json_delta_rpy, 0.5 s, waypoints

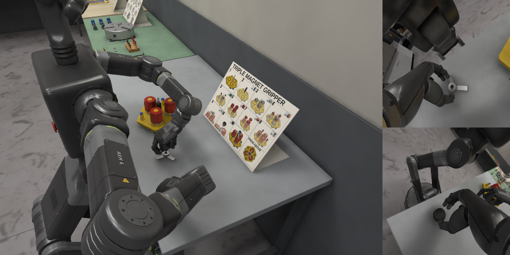R 123 -335 871, 0 0 -100, -36 93 0, 38, tips 14 20 124, 24 74 125, 6 73 126, -10 40 66, -22 39 59. L 240 -88 867, 0 0 -100, 99 -11 0, 44, tips 15 -17 124, 24 -76 126, 6 -76 125, -10 -40 66, -21 -39 60. Base. Camera -58 -759 1597, 41 65 -65, 85 -53 0

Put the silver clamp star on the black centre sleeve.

{"right": {"position": {"x": -0.1, "y": -0.1, "z": 0.0}, "thumb": {"thumb_x": 0.1, "thumb_y": 0.0, "thumb_z": 0.0}, "index": {"index_x": 0.3, "index_y": 0.7, "index_z": -0.7}, "ring": {"ring_x": -0.1, "ring_y": 0.0, "ring_z": 0.1}, "little": {"little_x": 0.7, "little_y": -0.5, "little_z": 0.0}}, "left": {"position": {"x": 0.5, "y": 1.3, "z": -25.0}, "grip": 0.47, "thumb": {"thumb_x": 0.1, "thumb_y": 0.4, "thumb_z": 0.0}, "index": {"index_x": 0.0, "index_y": -0.5, "index_z": 0.0}, "middle": {"middle_x": 0.0, "middle_y": -0.4, "middle_z": 0.0}, "little": {"little_x": 0.2, "little_y": 0.1, "little_z": 0.0}}, "base": {"forward": 0.1, "left": 0.1, "turn_left": 0.0}}
